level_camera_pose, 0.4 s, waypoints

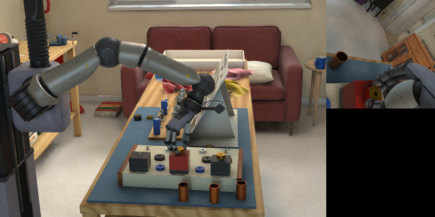R 32 593 1410, -1 100 -1, -84 -1 -54, 19, tips 13 23 104, 21 54 105, 6 55 105, -9 36 47. Base. Camera 718, -1 31 95, 100 3 0
R508648603499600499416499446019t500500500i500500500m500500500r500500500 B500500500

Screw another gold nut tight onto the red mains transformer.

R508648602500600499440499420026t500496500i500504500m500504500r500499500
